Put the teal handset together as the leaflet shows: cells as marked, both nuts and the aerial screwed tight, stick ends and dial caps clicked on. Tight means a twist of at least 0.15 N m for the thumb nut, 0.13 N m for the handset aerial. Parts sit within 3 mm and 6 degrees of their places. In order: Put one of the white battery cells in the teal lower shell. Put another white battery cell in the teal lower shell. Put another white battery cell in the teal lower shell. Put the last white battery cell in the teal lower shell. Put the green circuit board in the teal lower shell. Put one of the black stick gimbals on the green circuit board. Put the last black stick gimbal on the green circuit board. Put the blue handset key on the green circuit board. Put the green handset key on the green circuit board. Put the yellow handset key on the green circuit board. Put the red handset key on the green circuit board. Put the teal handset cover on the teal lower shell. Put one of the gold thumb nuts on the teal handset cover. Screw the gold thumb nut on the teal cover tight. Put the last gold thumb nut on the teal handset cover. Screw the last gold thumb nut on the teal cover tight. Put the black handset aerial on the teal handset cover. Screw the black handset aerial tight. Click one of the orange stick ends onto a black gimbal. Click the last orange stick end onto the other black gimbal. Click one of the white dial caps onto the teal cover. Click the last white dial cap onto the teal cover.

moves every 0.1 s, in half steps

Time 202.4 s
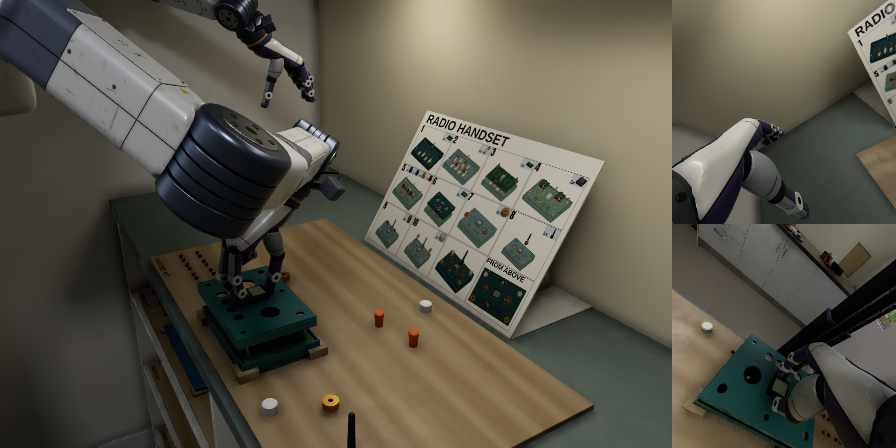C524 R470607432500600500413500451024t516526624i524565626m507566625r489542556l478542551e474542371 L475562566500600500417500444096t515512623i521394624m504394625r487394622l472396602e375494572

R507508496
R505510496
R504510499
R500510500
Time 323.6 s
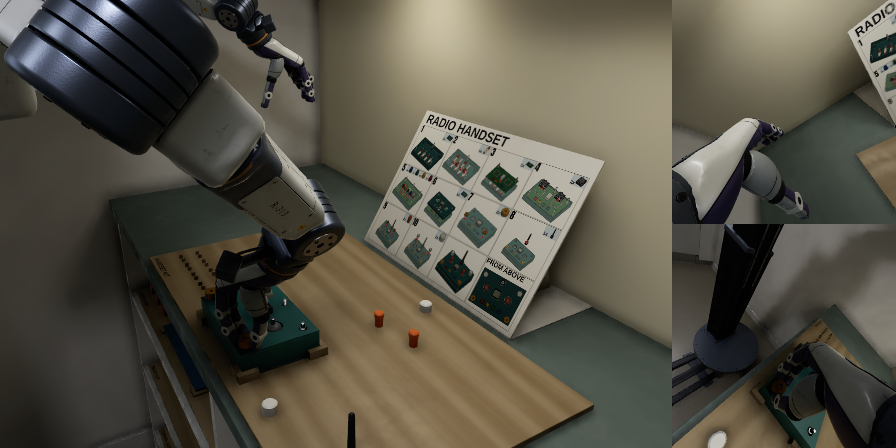C524 R469613409500600500422500563017t515529624i524562625m506561625r490543556l478542551e466513340 L474562566500600500417500444096t515512623i521394624m504394625r487394622l472396602e375494572

R500500500500430500500i500502500e529524536
R501500502500410500500t500500499
R500500500498396501500t500501500i500501500m500503500r500498503l501498502
R498500501498388501500i500501500r500499503l500499503
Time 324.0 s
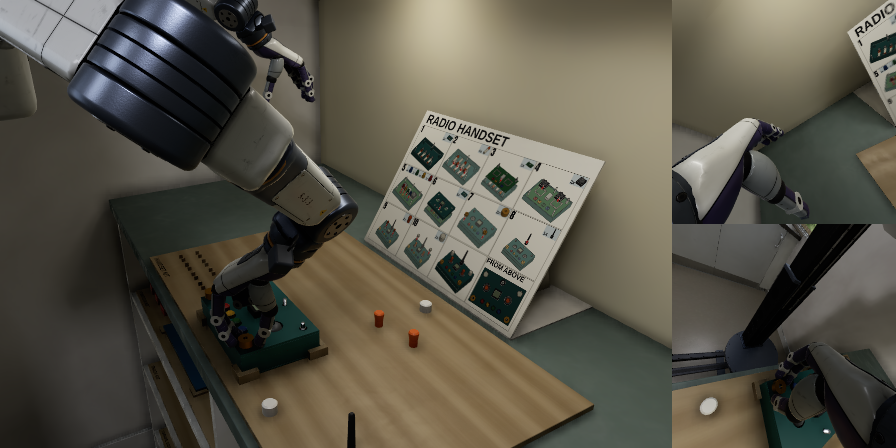C524 R469613409500600500401500514021t515528624i524564625m506563626r490543557l478541552e471519348 L475562566500600500417500444096t515512623i521394624m504394625r487394622l472396602e375494572

R500500500498386501500r500498506l501498505
R500500500500386500500r500499503l500499503
R500500500500386500500l500500502e528522556
R498500501498386501500t500499500r500500502l500500502
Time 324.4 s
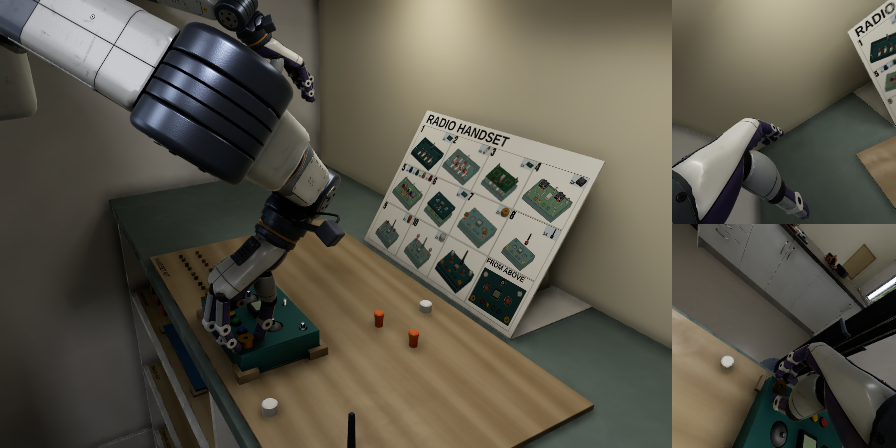C524 R469613409500600501417500444022t515529624i524565625m506565626r490541561l478540556e477524358 L474562566500600500417500444096t515512623i521394624m504394625r487394622l472396602e375494572

R498500501498388499500
R499500502498406499500r500500502
R498500501500430500500r500500502l501500501
R500500500500462500500r500500502l501500501
